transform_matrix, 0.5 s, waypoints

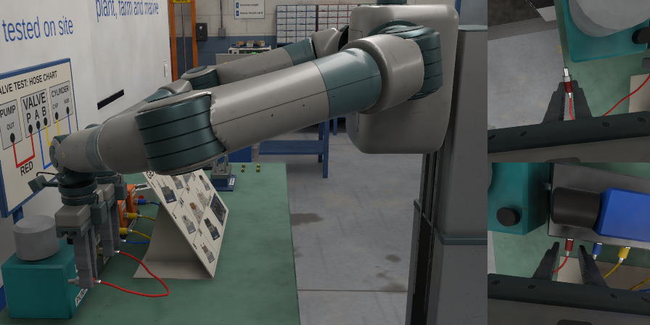R 687 52 76, 0 0 -100, 0 -100 0, 40. L 669 254 105, 0 0 -100, 0 -100 0, 15. Base. Camera 306 1133 607, 6 -96 -29, -100 -5 -2
right matrix: 1.000 0.001 0.004 0.687 0.001 -1.000 0.002 0.052 0.004 -0.002 -1.000 0.076; gripper: 0.040
left matrix: 1.000 -0.005 0.003 0.669 -0.005 -1.000 -0.003 0.254 0.003 0.003 -1.000 0.105; gripper: 0.015
base: 0.000 0.000 0.000

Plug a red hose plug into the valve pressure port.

right matrix: 1.000 0.001 -0.001 0.677 0.001 -1.000 0.000 0.033 -0.001 0.000 -1.000 0.278
left gripper: 0.000
